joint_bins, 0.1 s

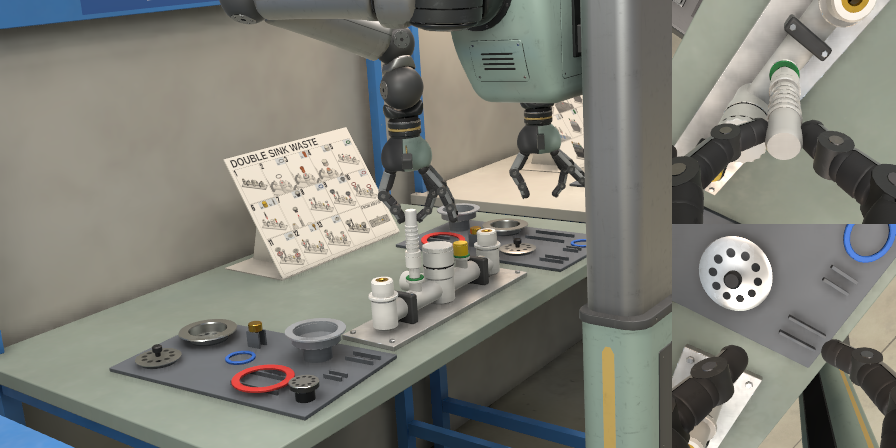R joints 84 85 -120 136 -64 -25 -79, 268 -361 153, 0 0 -100, -82 -57 0, 46, tips 0 -32 145, 23 102 129, 0 31 147, -23 101 131. L joints 96 16 -117 137 -68 -14 60, 286 78 206, 0 0 -100, 83 56 0, 16, tips 0 18 145, 23 -78 145, 0 -16 146, -23 -78 145. Torso joints 939. Base. Camera -762 1426 641, 65 -71 -25, -75 -66 -9

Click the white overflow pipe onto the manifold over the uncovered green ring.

128 128 128 128 128 128 128 94 128 128 128 128 128 128 128 128 128 128 128 128 127 127 127 127 128 127 127 2 128 128 128 128 128 128 128 128 128 128 128 128 128 128 128 128
